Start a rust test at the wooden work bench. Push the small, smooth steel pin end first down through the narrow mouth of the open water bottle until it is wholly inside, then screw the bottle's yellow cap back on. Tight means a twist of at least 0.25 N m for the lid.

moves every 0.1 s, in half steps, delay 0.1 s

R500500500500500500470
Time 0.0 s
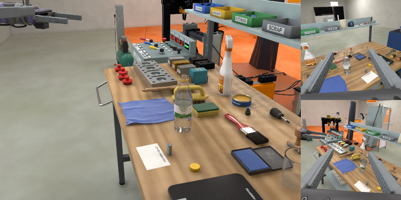C524 R434513394547507588588498453080e311525381 L436531488596507473473497404080e318516419

R511514505498500504500 L512512499501502503500
R529534514493498510500 L531530500500504504500
R549556523489496514500 L553550501501506507500
R566574530485498517500 L568568502502506510500
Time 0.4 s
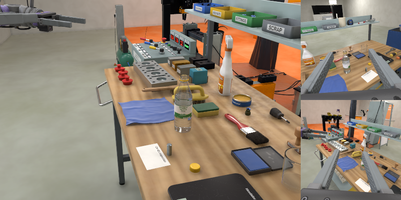C524 R440520397545514588589501454050e314522375 L443537488595510471471497404080e321515425

R573582533484500519500 L575576501504506511500
R572582535482500518500 L576576499505506509500
R569584536481502517500 L575576501505504509500
R571584537481504517500 L575576501504504511500
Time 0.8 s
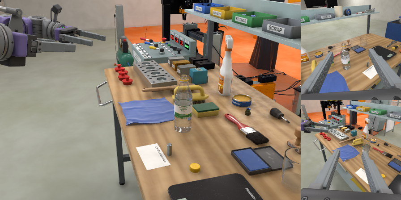C524 R455538405542530586589507454050e326516364 L459554488593517467467498406080e331513440

R572582535481506515500 L575576501504504511500
R572582535482506514500 L576576499505502509500
R571582537483506512500 L574576498505502509500
R571580537481506511500 L574574498505502509500
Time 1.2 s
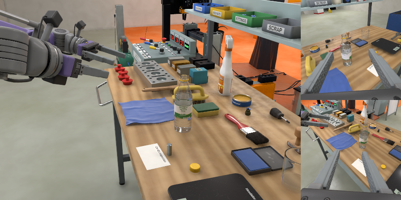C524 R471556413541545579586510450050e342513360 L476570488591524465465498407080e345515452

R569580536481506511500 L575574501503502508500
R569582536482508509500 L576576499504502506500
R570582538483508507500 L577574497505502507500
R569580538483508507500 L579570494505500507500
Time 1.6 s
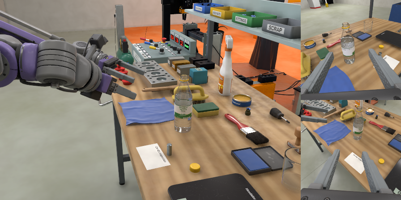C524 R486574422541558571583509445050e361513361 L492587488589530464463499407080e361521461

R569580536483510507500 L580564485504500506500
R568582535486510506500 L584556478503502504500
R565584536487510505500 L582546473503502504500
R561586534485510504500 L574536471
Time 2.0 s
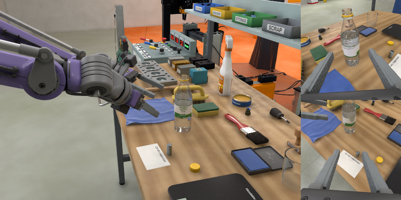C524 R501592430542567561578507438050e379518366 L511599484587533464462500408080e376531465

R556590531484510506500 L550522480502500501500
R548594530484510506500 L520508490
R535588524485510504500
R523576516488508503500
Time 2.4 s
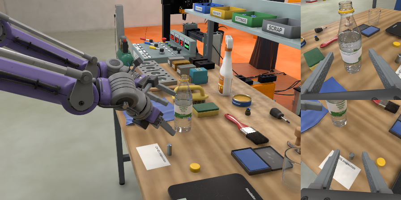C524 R511612436544575549573502432050e394527373 L517602481587534464462500408080e380534465

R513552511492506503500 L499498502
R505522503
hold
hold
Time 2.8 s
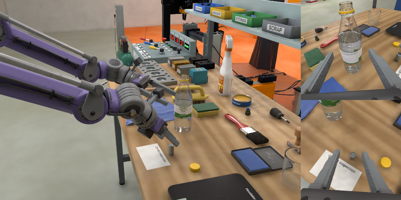C524 R513619437544577546572500430050e397529375 L517602481587534464462500408080e380534465

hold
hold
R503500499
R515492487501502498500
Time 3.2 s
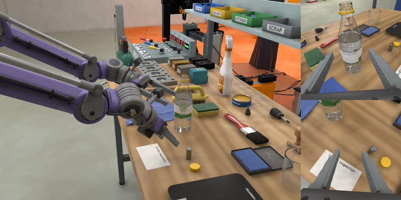C524 R513618437544577546572500430050e397529375 L517602481587534464462500408080e380534465

R530486475501504498500
R543492470501504498500
R549502472501506498500
R545510486501506498500
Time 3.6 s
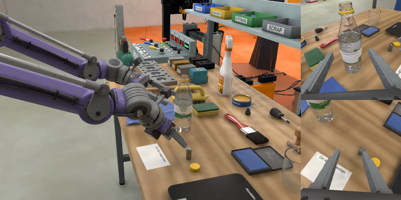C524 R521617432547576545569500428050e401532374 L517602481587534464462500408080e380534465

R534516499501504498500
R519512502
hold
hold
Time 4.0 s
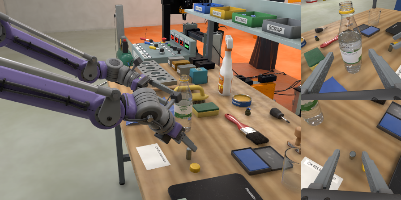C524 R526619431548576544568500427050e404535375 L517602481587534464462500408080e380534465

hold
L522512491
R502502501 L544524483
R506512501 L552526479
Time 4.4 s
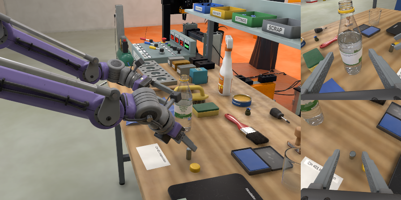C524 R526619431548576544568499427050e404535375 L522604479587534464462500408080e383537466

R510520503502500501500 L549522481499500502500
R510522503 L545520480
R511520501 L543516481
R506512501 L526510488
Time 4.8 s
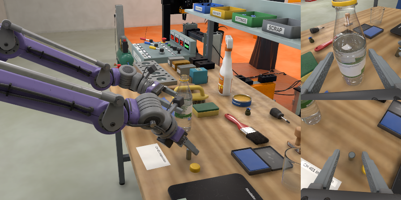C524 R528624432548576545568500427050e407538376 L532609475587535464461499408080e390544465

R502504501500502500500
hold
R498500499501500498460 L499500502500500500460
R500500500500500500460 L500500500500500500460
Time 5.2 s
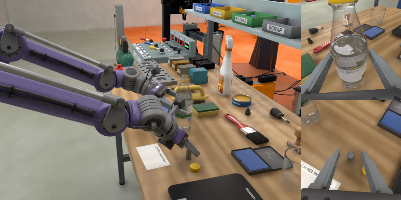C524 R528624432549575545567500426050e407538376 L533609474587534464462499408079e391545465

R500502500500500500460 L500500500500500500460
R500500500500500500460 L500500500500500500460
L500500500500500500490
L500500500500500500490
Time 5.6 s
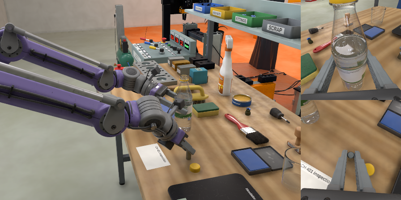C524 R528624432549575544567500426015e407538376 L533609474587534464462499408059e391545465

L500500500500500500490
hold
hold
hold
